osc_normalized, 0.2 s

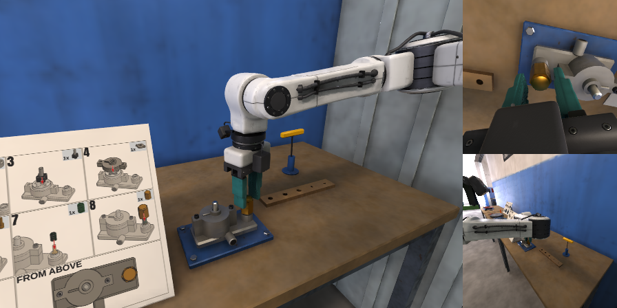R 755 198 87, 0 0 -100, -46 89 0, 38. Base. Camera 354 363 364, 88 -29 -37, -31 -95 -2

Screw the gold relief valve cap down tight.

[0.001, -0.001, 0.001, -0.003, 0.002, 0.412, 0.20, 0.000, 0.000, 0.000]
